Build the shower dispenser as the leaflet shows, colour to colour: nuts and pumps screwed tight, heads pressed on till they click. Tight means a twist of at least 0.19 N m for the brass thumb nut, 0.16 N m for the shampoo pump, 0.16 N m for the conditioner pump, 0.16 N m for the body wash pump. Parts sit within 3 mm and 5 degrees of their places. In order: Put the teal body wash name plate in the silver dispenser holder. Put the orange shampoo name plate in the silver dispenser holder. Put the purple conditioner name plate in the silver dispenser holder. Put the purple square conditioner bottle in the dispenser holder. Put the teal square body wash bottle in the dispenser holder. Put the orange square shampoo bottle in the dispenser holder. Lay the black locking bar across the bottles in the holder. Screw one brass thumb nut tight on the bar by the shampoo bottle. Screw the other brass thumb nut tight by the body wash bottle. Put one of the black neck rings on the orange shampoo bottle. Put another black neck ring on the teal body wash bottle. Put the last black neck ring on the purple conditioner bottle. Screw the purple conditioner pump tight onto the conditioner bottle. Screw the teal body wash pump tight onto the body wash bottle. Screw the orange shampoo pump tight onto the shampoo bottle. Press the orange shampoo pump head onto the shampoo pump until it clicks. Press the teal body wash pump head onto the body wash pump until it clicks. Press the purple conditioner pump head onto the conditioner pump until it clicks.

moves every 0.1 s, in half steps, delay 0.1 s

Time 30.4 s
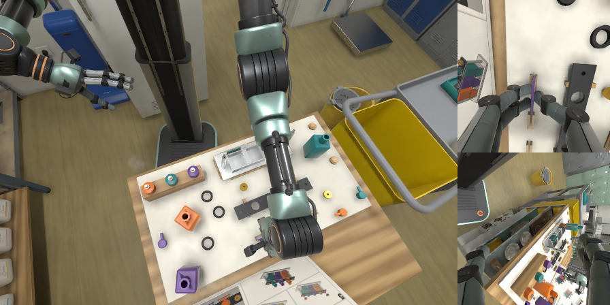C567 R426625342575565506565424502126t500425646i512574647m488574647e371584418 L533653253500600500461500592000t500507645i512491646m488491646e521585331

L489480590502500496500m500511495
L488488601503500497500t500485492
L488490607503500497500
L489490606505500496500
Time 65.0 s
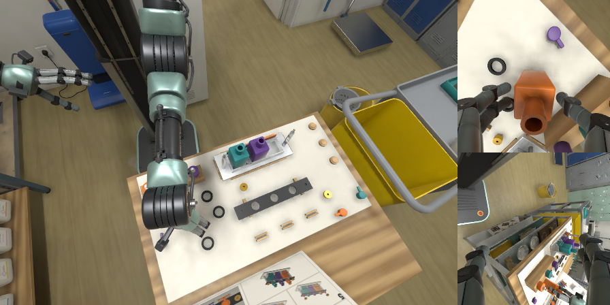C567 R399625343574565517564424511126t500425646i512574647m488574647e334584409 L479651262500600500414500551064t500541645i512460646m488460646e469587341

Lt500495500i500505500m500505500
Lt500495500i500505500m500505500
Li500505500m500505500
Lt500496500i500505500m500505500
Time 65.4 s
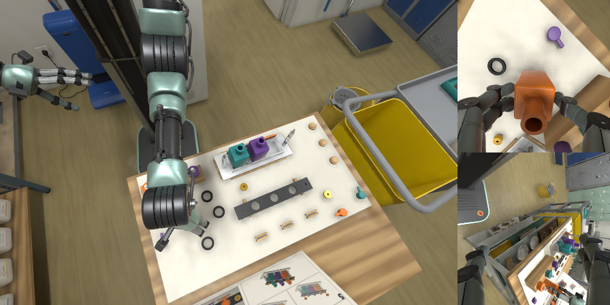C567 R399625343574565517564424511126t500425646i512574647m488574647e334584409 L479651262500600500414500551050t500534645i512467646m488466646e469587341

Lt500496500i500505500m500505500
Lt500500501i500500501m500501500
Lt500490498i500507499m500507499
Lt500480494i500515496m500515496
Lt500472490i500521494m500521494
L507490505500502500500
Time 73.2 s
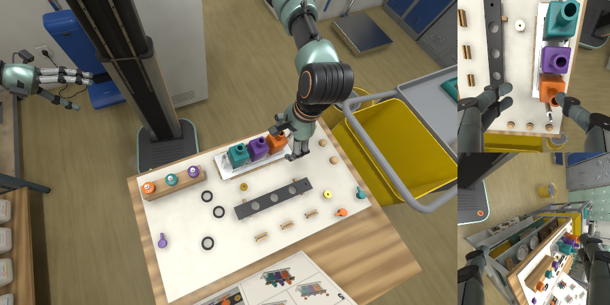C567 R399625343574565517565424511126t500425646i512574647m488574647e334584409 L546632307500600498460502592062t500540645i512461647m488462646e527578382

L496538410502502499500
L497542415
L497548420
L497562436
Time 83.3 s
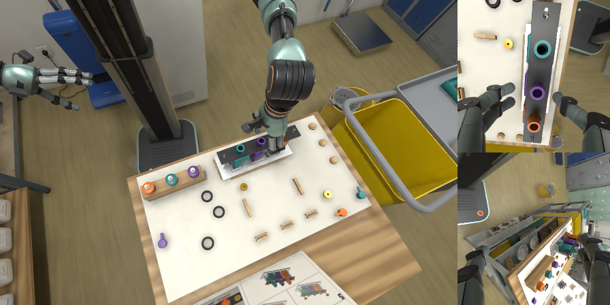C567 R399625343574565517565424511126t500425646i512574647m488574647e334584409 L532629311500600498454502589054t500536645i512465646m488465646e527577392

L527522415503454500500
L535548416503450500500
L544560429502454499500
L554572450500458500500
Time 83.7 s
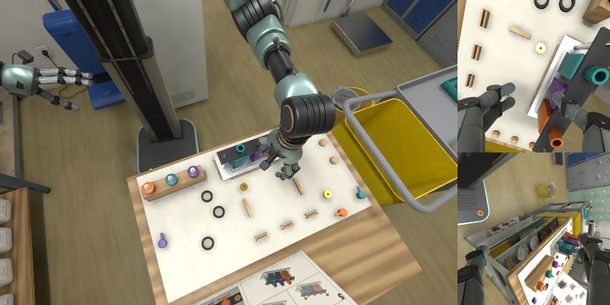C567 R399625342574565517565424511126t500425646i512574647m488574647e334584409 L539638294499600500427500568054t500536645i512465646m488465646e517585371

L559576467499462498500
L561572478500466497500
L558566481500468497500
L545554484499474498500
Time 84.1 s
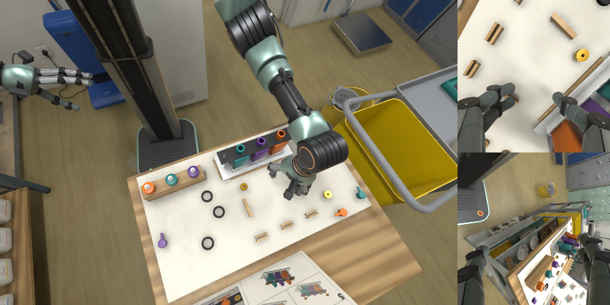C567 R399625343574565517565424511126t500425646i512574647m488574647e334584409 L550652288499600501413499549054t500536645i512465646m488465646e515582360

L532542488499482496500
L519524494499490496500
L507508499499496498500
hold
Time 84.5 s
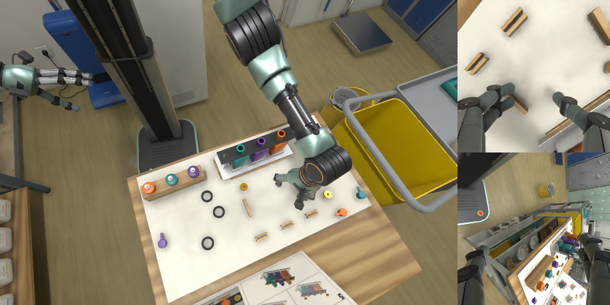C567 R399625342574565517565424511126t500425646i512574647m488574647e334584409 L557660285500600501408499538054t500536645i512465646m488465646e515577349

hold
hold
hold
B500502500
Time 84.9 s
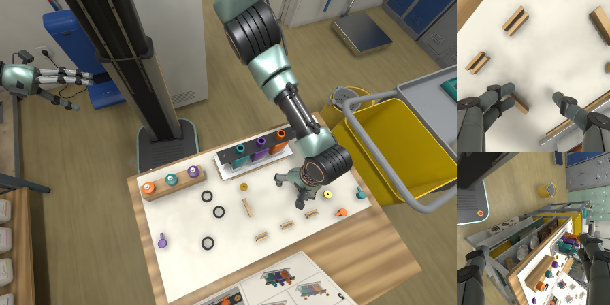C567 R399625343574565517565424511126t500425646i512574647m488574647e334584409 L557660286500600500408500538054t500536645i512465646m488465646e515576349

B503511500
B507525499
L505502503 B511540499
B514550499
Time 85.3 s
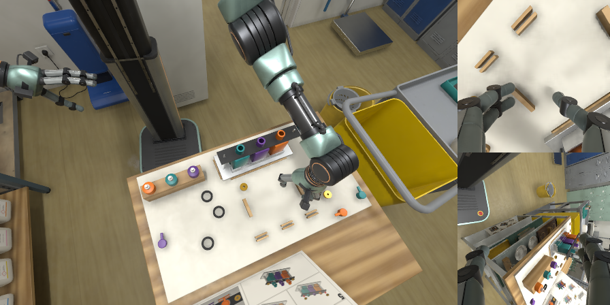C567 R404625342574565517564424511126t500425646i512574647m488574647e339584409 L562659285501600500408501539054t500536645i512465646m488465646e520576348

B515553498
B514548498
B511539499
B507526499
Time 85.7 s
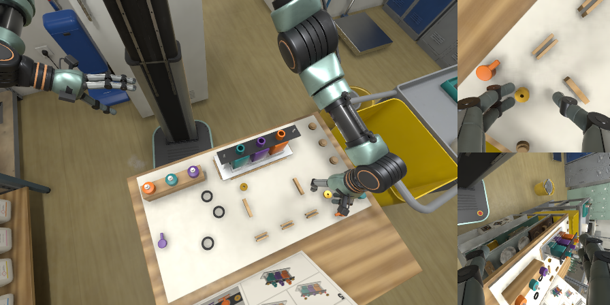C567 R431625340573566516565425510126t500425646i512574647m488574647e362584407 L588661282499600500408499539054t500536645i512465646m488465646e542577346

hold
hold
hold
hold
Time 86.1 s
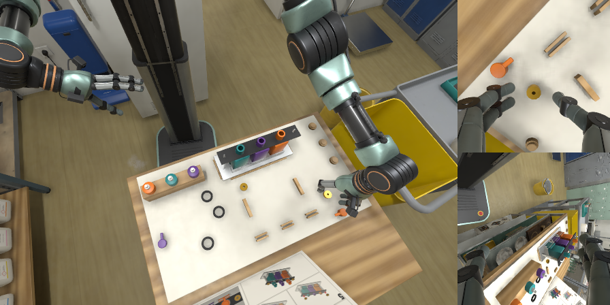C567 R432625340574565516565424510126t500425646i512574647m488574647e367584407 L589660281500600500408500539054t500536645i512465646m488465646e548577346

hold
hold
hold
hold
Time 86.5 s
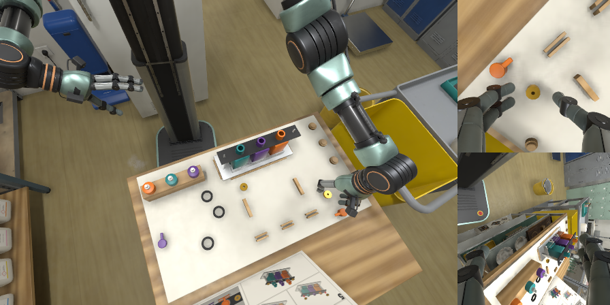C567 R433625339574565516565424510126t500425646i512574647m488574647e368584407 L590660281499600500408499539054t500536645i512465646m488465646e548577345

hold
hold
L497510508t500495500i500505500m500505500
L499524511500498500500
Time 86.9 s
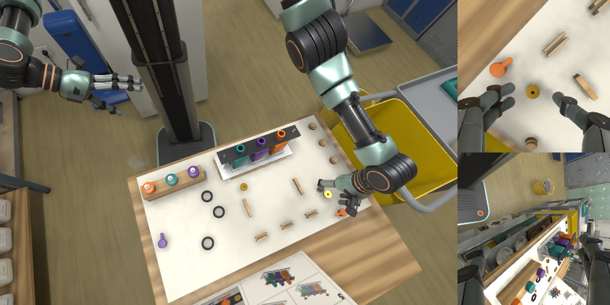C567 R432625340574565516564424510126t500425646i512574647m488574647e368584407 L589661282500600500408500539053t500536645i512465646m488465646e548577345

L499528508
L500522503t500495500i500505500m500504500
L497512503499500498500t500495500i500505500m500504500
Lm500504500
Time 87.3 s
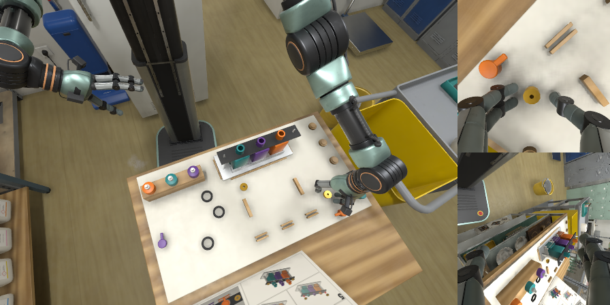C567 R433625340574565516565424510126t500425646i512574647m488574647e368584407 L590666283499600500408499538043t500530645i512471646m488470646e548576343

L497498503t500494499i500504500m500505500
Lt500499500i500501500m500502500
Lt500495499i500504499m500504499
Lt500502500i500499500m500500501
hold
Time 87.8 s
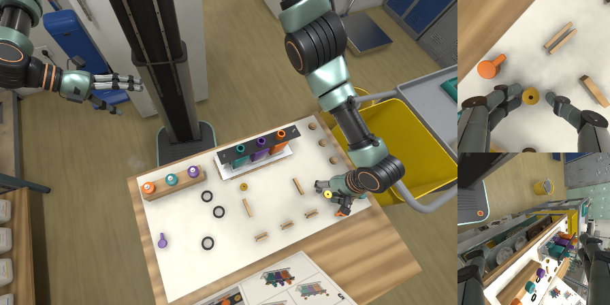C567 R433625340574565516565424510126t500425646i512574647m488574647e368584407 L589666283500600500408500538034t500525645i512475646m488474646e547576343

Lt500497501i500503501m500504501
Lt500497501m500505500
Lm500506499
Lt500495500i500505500m500506500
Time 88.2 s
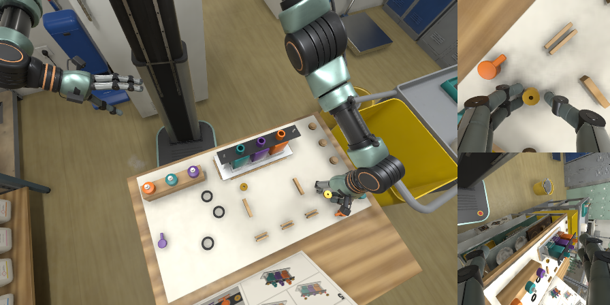C567 R433625340574565516565424510126t500425646i512574647m488574647e368584407 L589666283500600500408500538028t500523646i512477647m488478647e547576343

Lt500495500i500506500m500505500
Lt500495500m500505500
Lt500495500i500506500m500506500
Lt500500499i500506500m500501500
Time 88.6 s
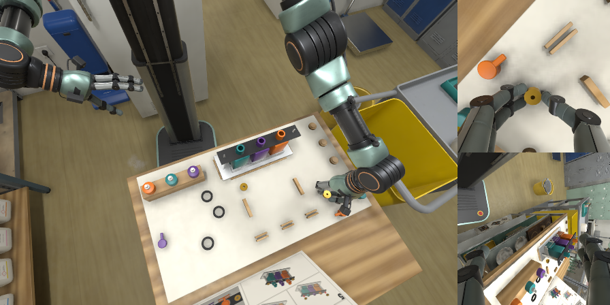C567 R433625340574565516565424510126t500425646i512574647m488574647e368584407 L589666283500600500408500538019t500519646i512483647m488483647e547576343

Lt500498499i500501499m500502499
Lt500493498i500504498m500505498
L495488507500496500500t500488496i500506497m500508497
L488472516500486500500
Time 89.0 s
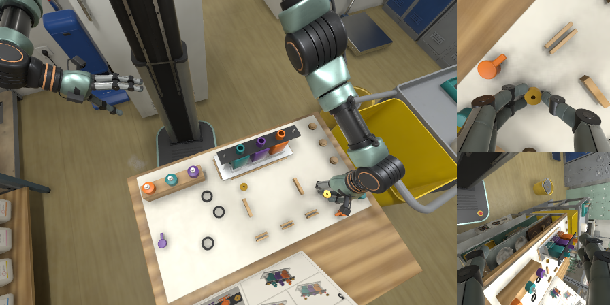C567 R433625340574565516565424510126t500425646i512574647m488574647e368584407 L589665283500600500407500537017t500518646i512484647m488483647e548577345

L478460530500474500500m500509497
L466456543500464500500i500508498
L458454553500456500500t500489496i500509497m500510496
L452452558500448500500t500488496i500510497m500511496
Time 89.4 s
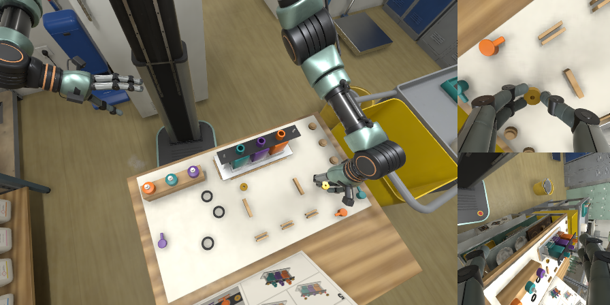C567 R433625340574565516565424510126t500425646i512574647m488574647e368584407 L583657291501600500401501513016t500517645i512485647m488483647e549584362

L449448563501442502500t500487495m500512496
L445446567500438503500m500511496
L445446567500438503500
L445448567501438502500
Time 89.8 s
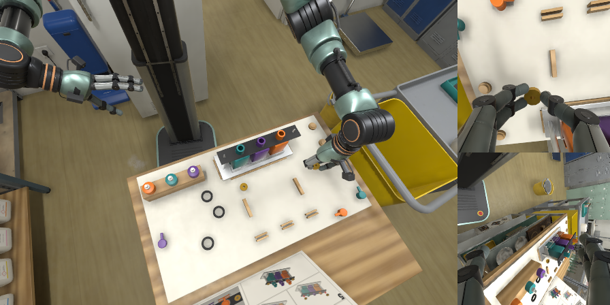C567 R433625340574565516565424510126t500425646i512574647m488574647e368584407 L572646305501600500405500469016t500517645i512485647m488484647e555583383

L448448565501438502500
L446446566500438500500
L446446566500438500500
L449450563501440502500
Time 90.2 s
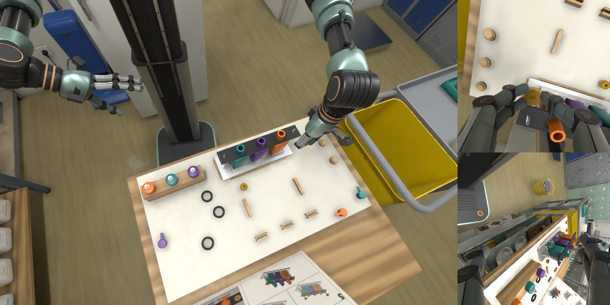C567 R433625340574565516565424510126t500425646i512574647m488574647e368584407 L561635319502600500427501431016t500517645i512485647m488484647e565572399

L452456558500444503500
L466482540500460503500
L480504523501476502500
L491510508
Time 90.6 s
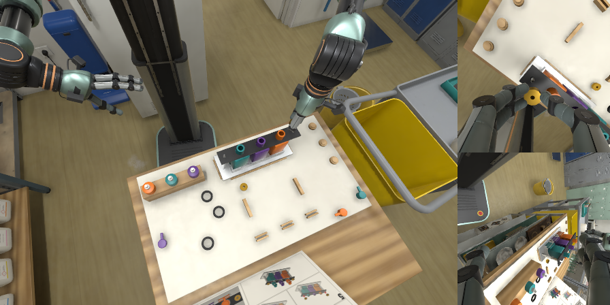C567 R433625340574565516565424510126t500425646i512574647m488574647e368584407 L554630329501600500451501413016t500517645i512485647m488484647e573557404

hold
hold
hold
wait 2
L499498498
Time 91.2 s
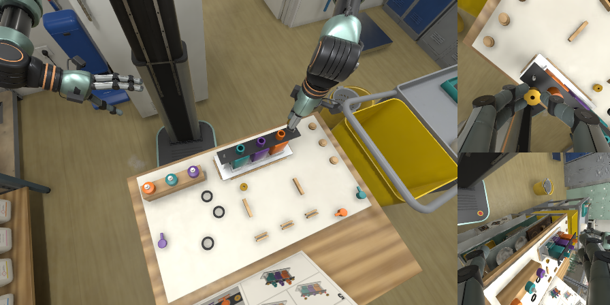C567 R433625340574565516565424510126t500425646i512574647m488574647e368584407 L554631329500600501452501412016t500517645i512485647m488484647e573558404

hold
hold
hold
L509502495
L516504491502500499500
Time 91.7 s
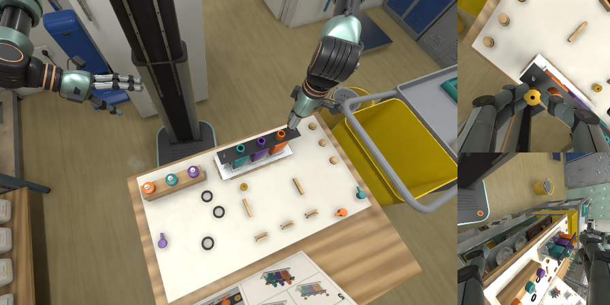C567 R433625340574565516565424510126t500425646i512574647m488574647e368584407 L554631329501600501452501412016t500517645i512485647m488484647e572559404

L516504491
L512504492503500497500
L507504496
L502504499
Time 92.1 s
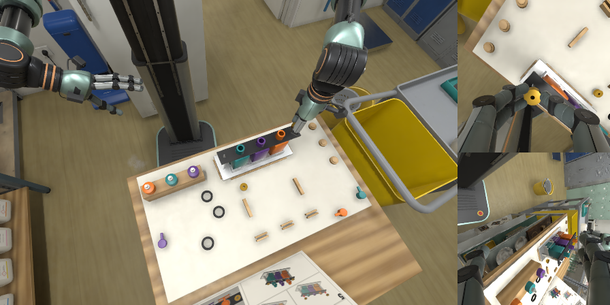C567 R433625340574565516565424510126t500425646i512574647m488574647e368584407 L557633327501600502452503412016t500517645i512485647m488484647e570564403

L498504501
L498506501
L498508501
L498510501
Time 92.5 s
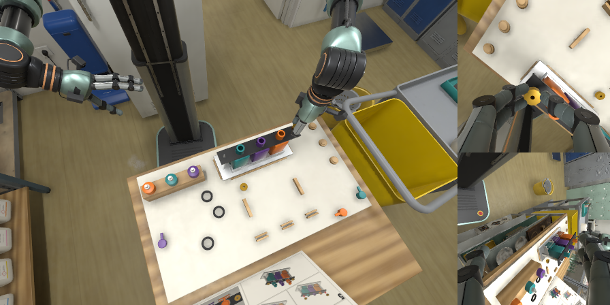C567 R433625340574565516565424510126t500425646i512574647m488574647e368584407 L558634327502600502452503412016t500517645i512485647m488484647e568566403

L498510501
L497510500
L497506500
hold
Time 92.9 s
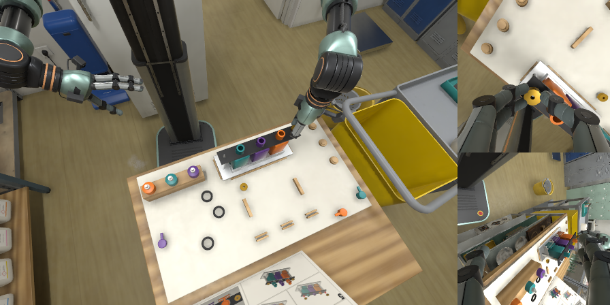C567 R433625340574565516565424510126t500425646i512574647m488574647e368584407 L558637327502600502452503412016t500517645i512485647m488484647e566568403

hold
L498498501497546503500
L497498503495592504500
L497500503498610504500
